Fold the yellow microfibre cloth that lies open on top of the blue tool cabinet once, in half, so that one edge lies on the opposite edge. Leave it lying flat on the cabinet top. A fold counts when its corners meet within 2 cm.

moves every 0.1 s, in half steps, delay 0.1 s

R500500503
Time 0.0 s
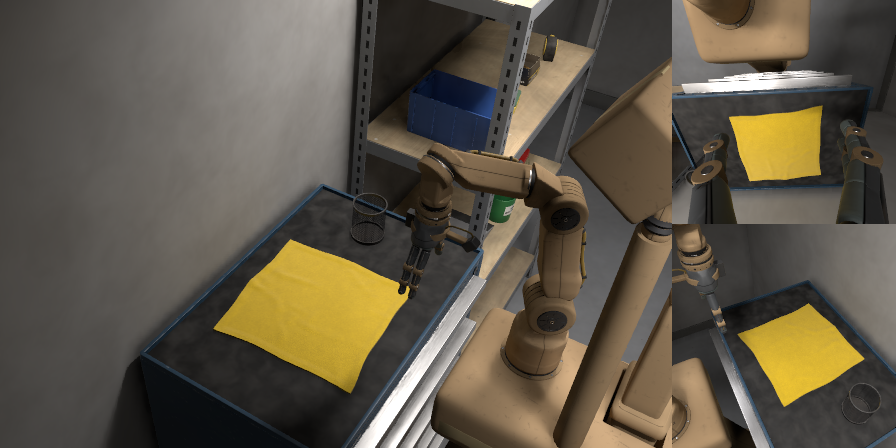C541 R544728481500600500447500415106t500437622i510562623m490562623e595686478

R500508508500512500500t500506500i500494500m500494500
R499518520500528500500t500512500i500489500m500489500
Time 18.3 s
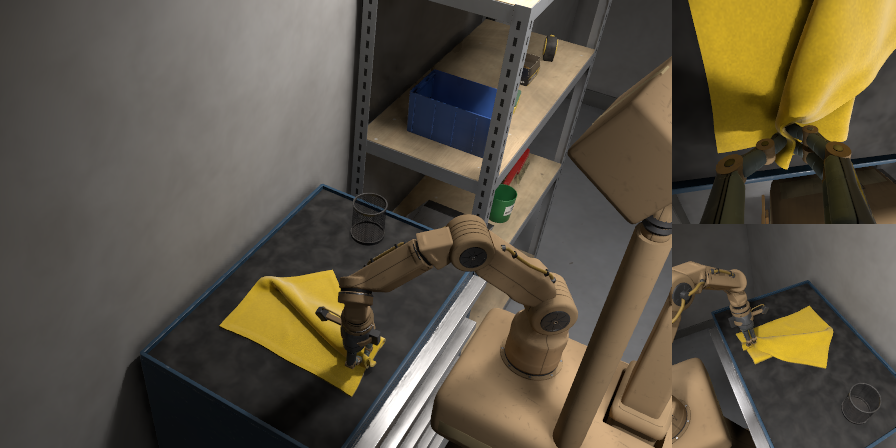C541 R519788480509598516546482587000t500495618i510508622m490509622e560705474

R501498501t500485504i500510501m500510501
R501494501t500489504i500507501m500506501
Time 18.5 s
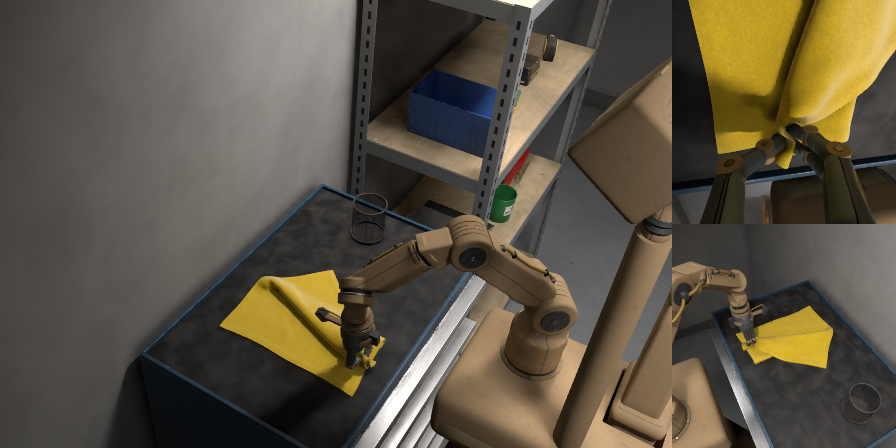C541 R519788479509598516546482587000t500495618i510509622m490509622e560705474

R500488503t500483503i500513501m500512501
R500484503t500494502i500504501m500504501
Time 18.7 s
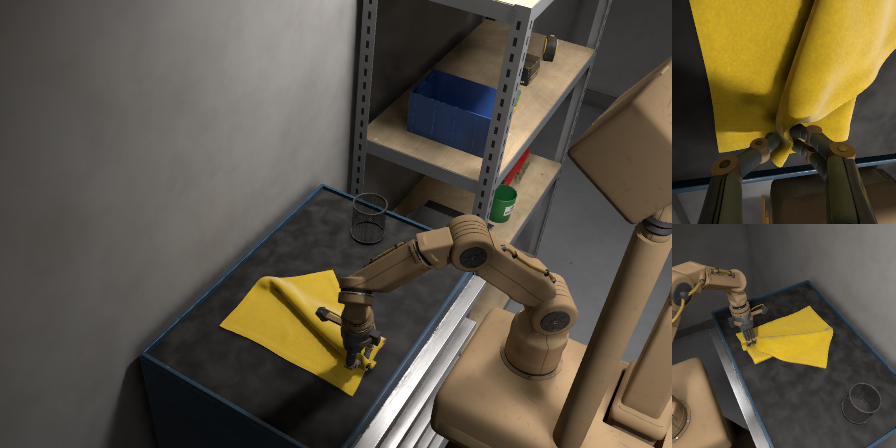C541 R519788479509598516546482587013t500486621i510514622m490514623e560704474

R500474503t500492500i500507500m500507500
R501464504t500491500i500510500m500510500
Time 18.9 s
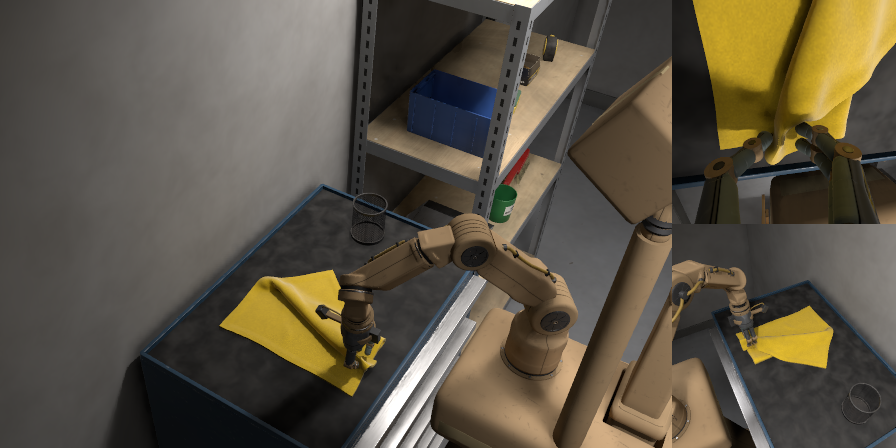C541 R519786479508598516546482587025t500480622i510519623m490519623e561704474

R496470520501506504500t500487500i500514500m500514500
R490478536505514509500t500490500i500511500m500511500
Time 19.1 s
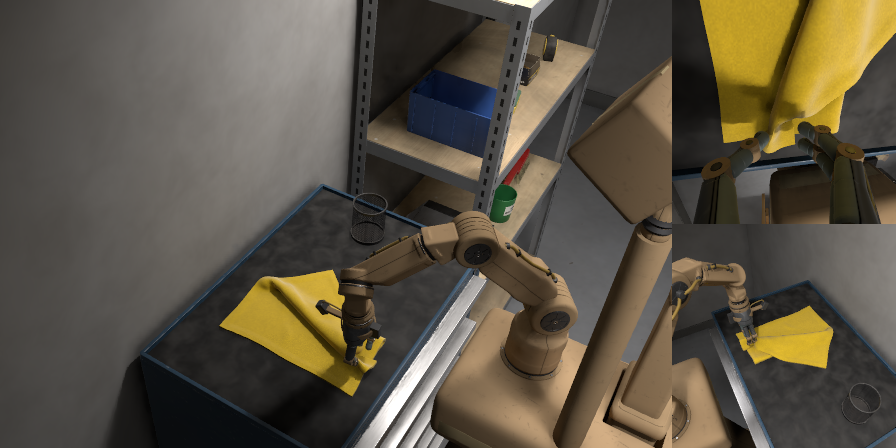C541 R519783479508598515546482587028t500478622i510520623m490520623e562702474

R481478554509522513500
R477474567511528515500
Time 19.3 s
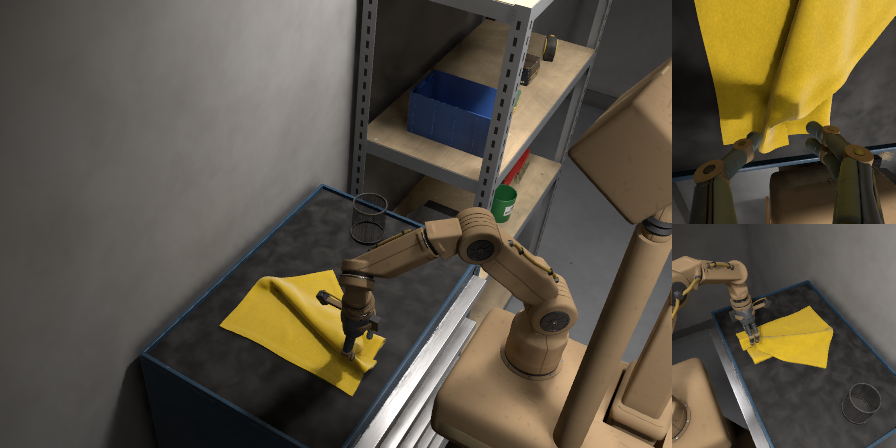C541 R518780483506598517551483584047t500469623i510530623m490530623e563701476

R476474575513530515500
R475478577513530515500
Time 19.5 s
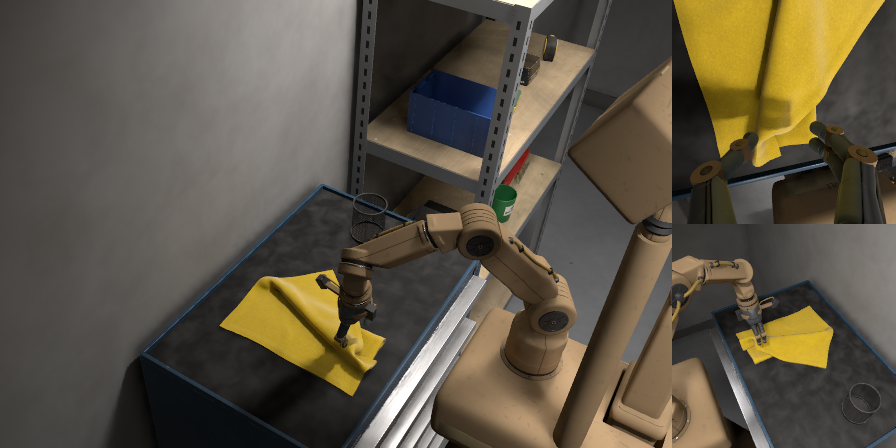C541 R515777490502598520560483578051t500467622i510532623m490532623e563701478

R473486578513530515500
R473496581513530515500
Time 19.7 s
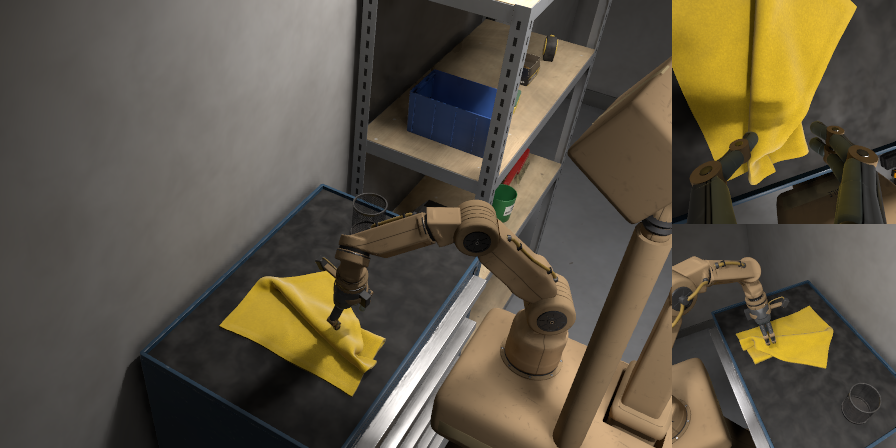C541 R512774499500597524570483570051t500466622i510533623m490532623e563702481

R471506585513530515500
R470516586513530515500
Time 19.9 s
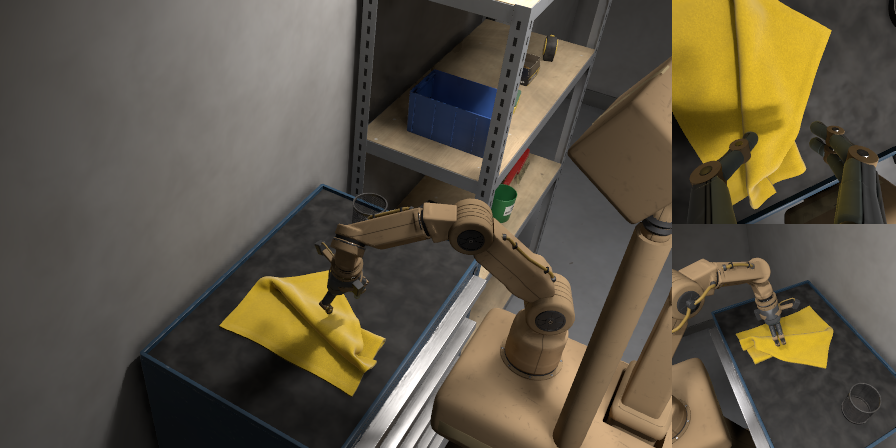C541 R509774507498596529578484560051t500466622i510533623m490533623e561704483

R470528589515530514500
R470536589515530514500
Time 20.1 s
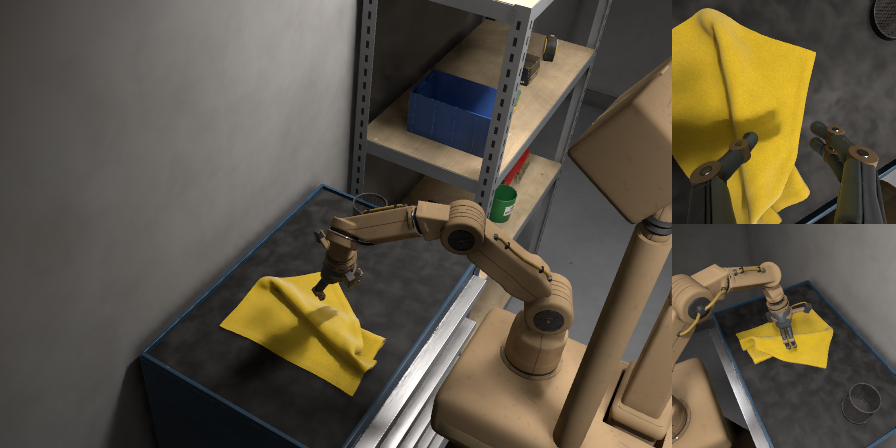C541 R507775514497595532584485553052t500466622i510533623m490533623e559707487

R472536579511526512500
R477532564509520510500
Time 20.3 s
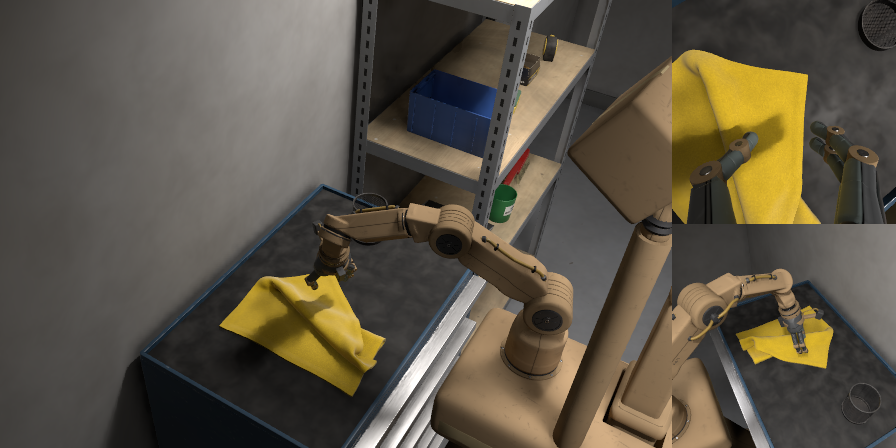C541 R503779526496592538591487539052t500466622i510533623m490533623e555714491

R483524547507514507500
R488516532504508504500
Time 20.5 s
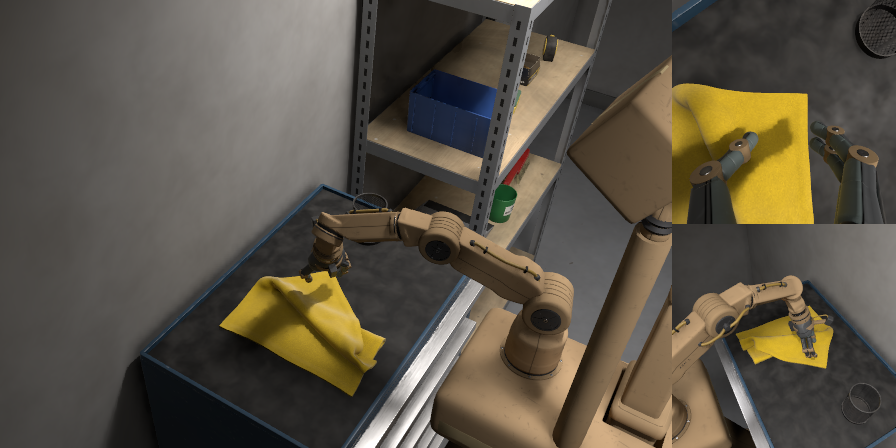C541 R501782533497591541594489532052t500466622i510533623m490533623e552721494

R493508517503504503500
hold
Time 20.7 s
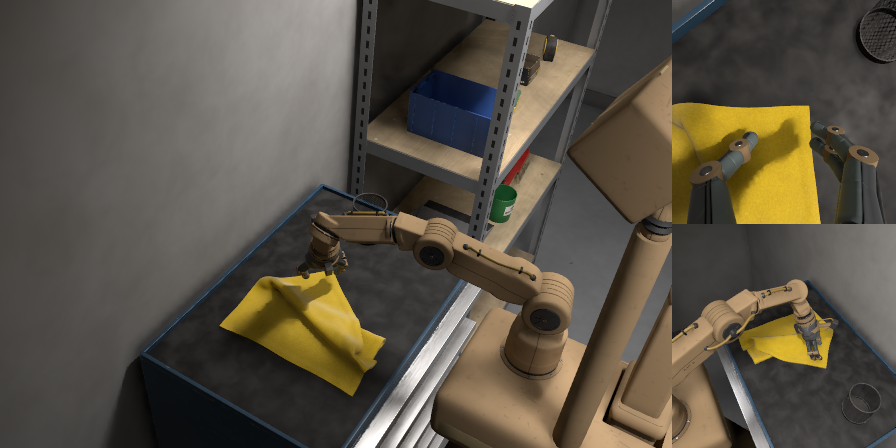C541 R499784537497590542596490528052t500466622i510533623m490533623e551725495

R501502501
hold
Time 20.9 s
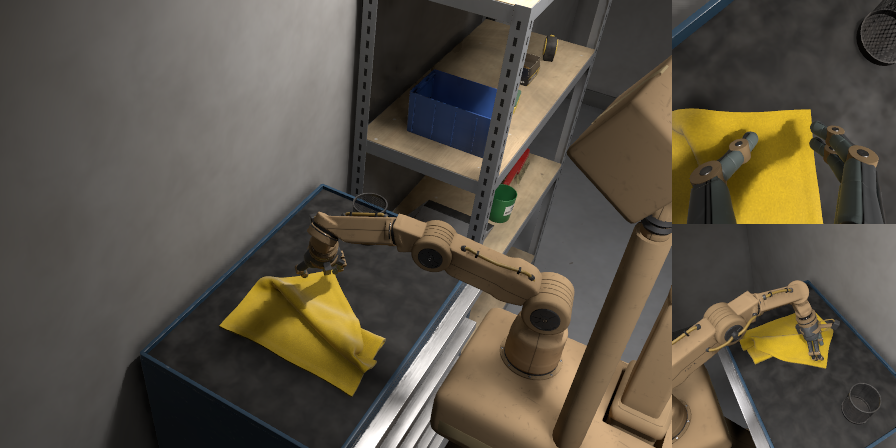C541 R499784537496590543596491527052t500466622i510533623m490533623e551726495

hold
R500510503494492500500
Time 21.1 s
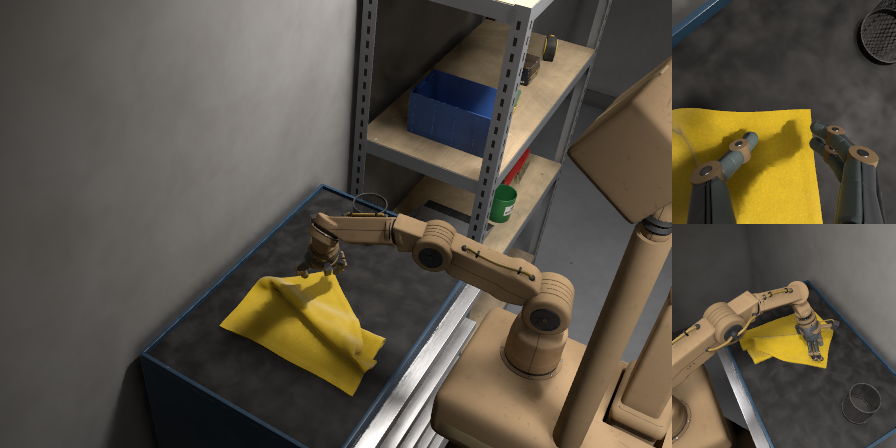C541 R499785537496590543596491527052t500466622i510533623m490533623e551726495

R500520503490484498500
R501520504490484498500
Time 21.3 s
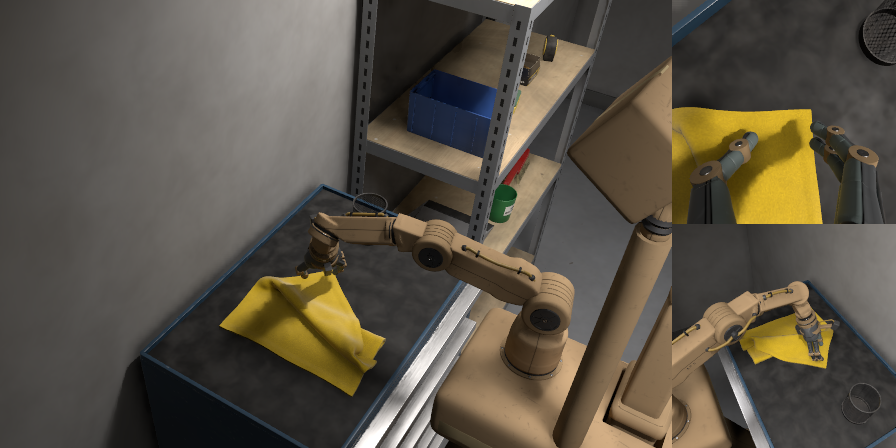C541 R499786537495591542595491530052t500466622i510533623m490533623e551726496

R501514504492488500500
R501506501
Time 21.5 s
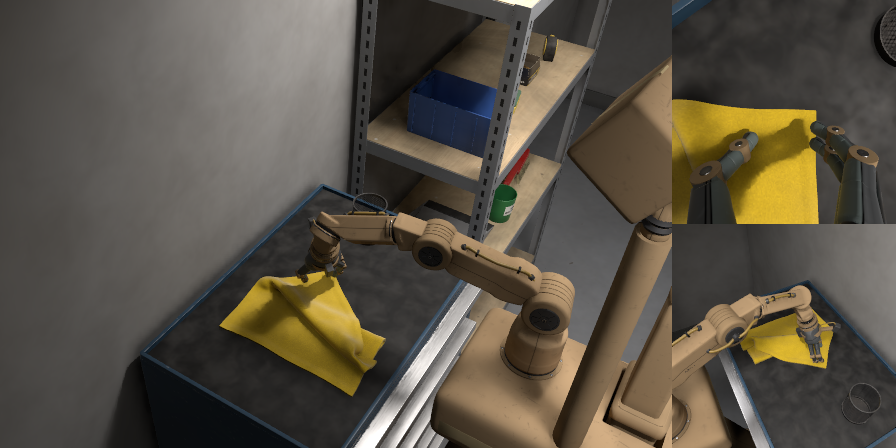C541 R499788538494592538593492536052t500466622i510533623m490533623e551727497

hold
hold
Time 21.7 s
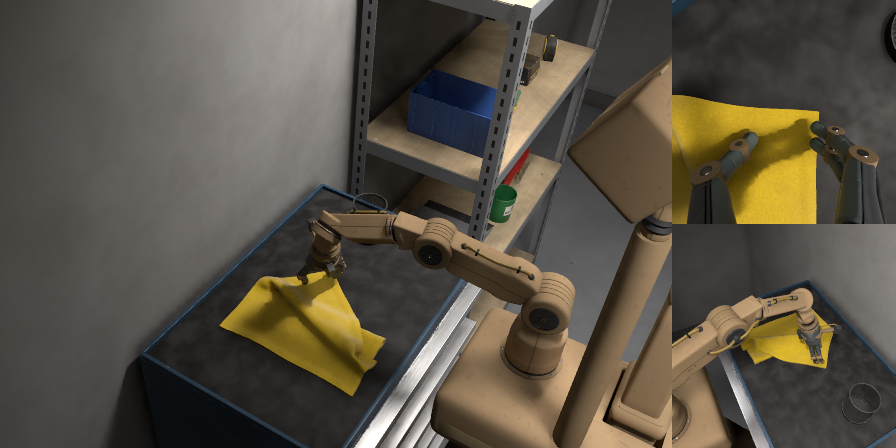C541 R499789538493593536592492539052t500466622i510533623m490533623e552727498

hold
R501502501
R501506501
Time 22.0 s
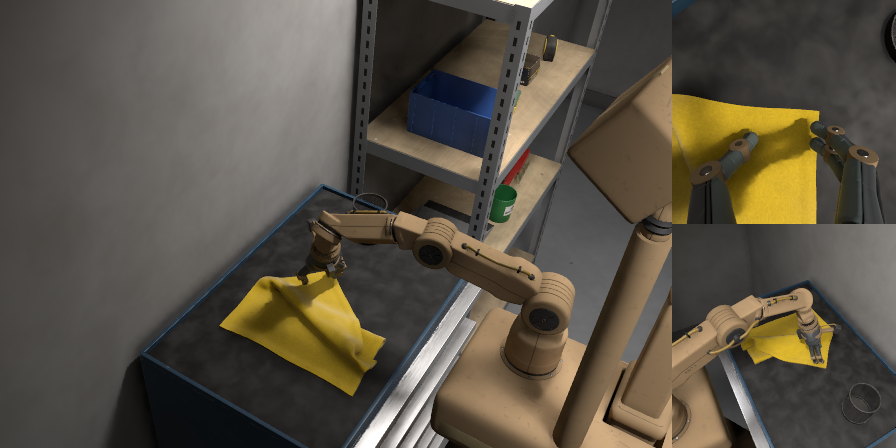C541 R499789537493593536592492539052t500466622i510533623m490533623e552726498

R501508501
R501506501
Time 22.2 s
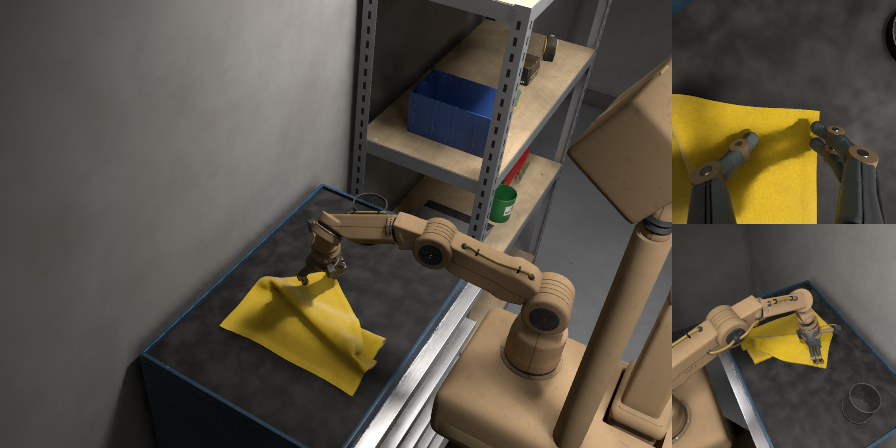C541 R499789537493593536592492539052t500466622i510533623m490533623e552727498

R501504501
R501504501
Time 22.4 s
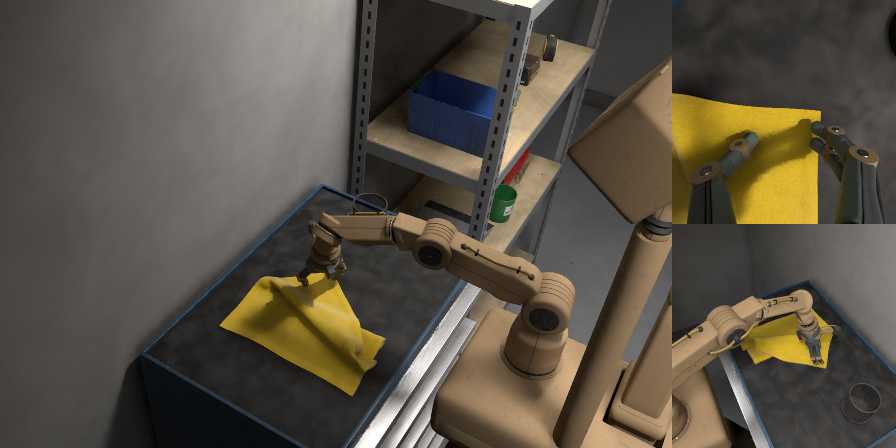C541 R499790537493593536592492539052t500466622i510533623m490533623e552727498

R501506501
R501506501
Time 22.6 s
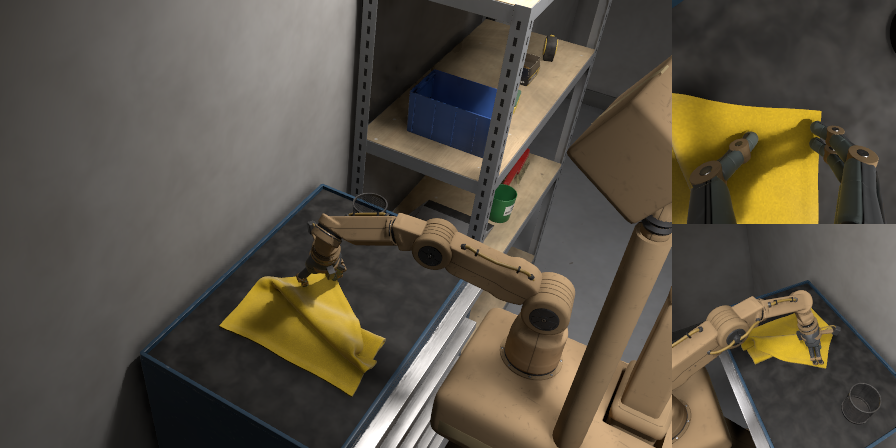C541 R499791537493593536592492539052t500466622i510533623m490533623e552727498

R501506501
R501508501
